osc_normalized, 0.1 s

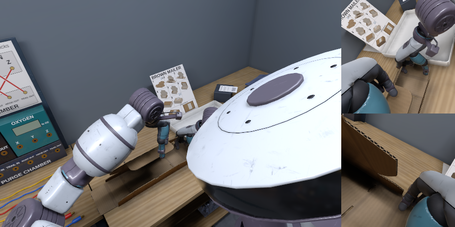R 664 -244 22, -4 19 -98, 99 17 0, 47, tips 22 10 152, 22 103 154, 9 54 91. L 577 -89 210, -16 14 -98, -75 63 21, 49, tips 21 -11 153, 21 -105 155, 9 -54 93. Base. Camera 16 202 808, 70 -42 -57, -56 -82 -9

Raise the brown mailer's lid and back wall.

[0.000, 0.000, 0.000, 0.000, 0.000, 0.000, 0.22, 0.000, 0.000, 0.000, 0.000, 0.000, 0.000, 0.000, 0.000, 0.000, -0.072, 0.003, -0.067, -0.010, -0.003, -0.016, 0.18, 0.000, 0.000, 0.000, 0.000, 0.000, 0.000, 0.000, 0.000, 0.000, 0.000, 0.000, 0.000]
